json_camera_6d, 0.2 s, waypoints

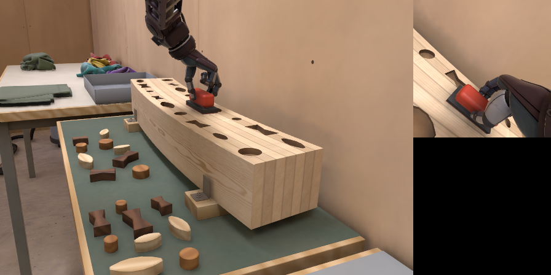R -13 -104 922, -1 95 31, 92 -12 38, 26, tips 13 20 104, 21 58 105, 5 58 104, -8 36 47, -18 35 43. Base. Camera 1126, 1 -95 -31
{"arm": {"position": [-0.013, -0.104, 0.922], "rotation": [-0.401, -0.291, 0.869, 0.916, -0.115, 0.384], "gripper": 0.026, "thumb": [0.013, 0.020, 0.104], "index": [0.021, 0.058, 0.105], "middle": [0.005, 0.058, 0.104], "ring": [-0.008, 0.036, 0.047], "little": [-0.018, 0.035, 0.043]}, "base": [0.000, 0.000, 0.000]}

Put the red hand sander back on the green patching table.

{"arm": {"position": [0.010, -0.082, 0.874], "rotation": [-0.400, -0.288, 0.870, 0.916, -0.109, 0.385], "gripper": 0.011, "thumb": [0.016, 0.055, 0.088], "index": [0.018, 0.039, 0.098], "middle": [0.004, 0.042, 0.098], "ring": [-0.008, 0.036, 0.047], "little": [-0.018, 0.035, 0.043]}, "base": [0.000, 0.000, 0.000]}
